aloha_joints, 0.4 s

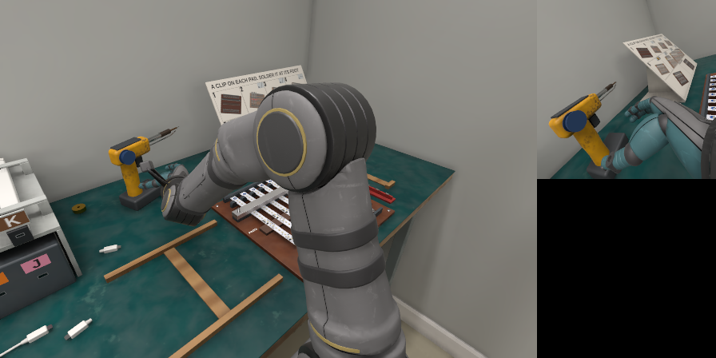R joints 21 18 21 119 34 -37 48, 614 -44 95, 88 32 -34, 34 -94 0, 70, tips 13 -1 104, 18 82 105, 3 80 105. Torso joints 379. Base. Camera 21 172 450, 61 -60 -52, -69 -72 2
[0.359, 0.320, 0.370, 2.080, 0.588, -0.639, 0.840, 0.87, 0.013, -0.001, 0.104, 0.018, 0.082, 0.105, 0.003, 0.080, 0.105, 0.379, 0.000, 0.000, 0.000]

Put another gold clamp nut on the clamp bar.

[0.289, 0.498, 0.354, 1.890, 0.647, -0.664, 0.747, 0.59, 0.013, 0.010, 0.105, 0.018, 0.073, 0.106, 0.003, 0.077, 0.105, 0.379, 0.000, 0.000, 0.000]
